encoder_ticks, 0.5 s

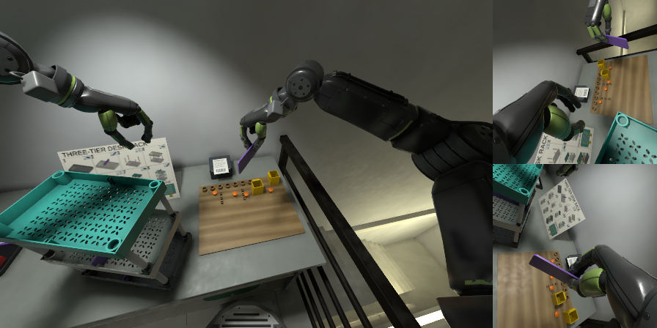R joints 96 31 -78 93 94 -68 4, 506 -21 389, -1 0 -100, 50 87 0, 0, tips 15 40 124, 24 54 125, 7 55 125, -10 43 56, -22 42 51. L joints 92 67 -58 106 100 -84 2, 452 274 450, 0 0 -100, -77 64 0, 23, tips 15 -28 124, 24 -66 125, 6 -66 125, -10 -40 66, -22 -39 59. Torso joints 476. Base. Head 0 43. Camera 110 -1 690, 73 0 -68, 0 -100 0
3143,2397,1163,3111,3116,1275,2099,0,15,40,124,24,54,125,7,55,125,-10,43,56,-22,42,51,3090,2812,1388,3252,3182,1087,2068,23,15,-28,124,24,-66,125,6,-66,125,-10,-40,66,-22,-39,59,476,0,0,2048,2048,2536

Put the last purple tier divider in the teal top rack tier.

3134,2302,1226,2964,3249,1185,1807,0,16,50,121,23,49,124,6,49,122,-10,43,56,-21,41,51,3095,2809,1389,3248,3183,1081,2069,24,15,-28,124,24,-66,125,6,-66,125,-10,-40,66,-22,-40,59,476,0,0,2048,2049,2536
